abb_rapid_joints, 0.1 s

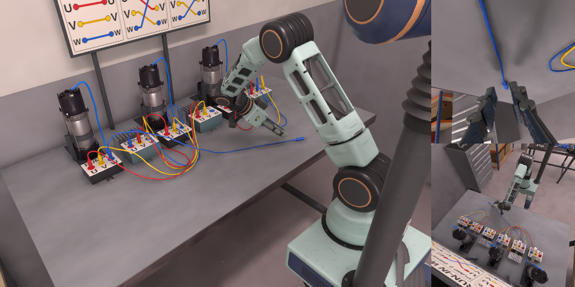R joints -5 37 -10 101 -42 67 -44, 453 -213 59, -28 -67 -68, 92 -40 2, 25. Torso joints 244. Base. Camera -204 596 715, 65 -51 -56, -63 -77 -4
MoveAbsJ [-4.7,36.9,-9.7,101.3,-41.9,67.0,-44.3], vmax, fine, tool0;
g_MoveTo 25.2;
Set_torso [243.5];
Set_base [0.0,0.0,0.0];

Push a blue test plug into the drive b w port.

MoveAbsJ [-3.9,37.6,-10.6,102.8,-43.6,64.7,-44.0], vmax, fine, tool0;
Set_base [0.0,0.2,0.0];
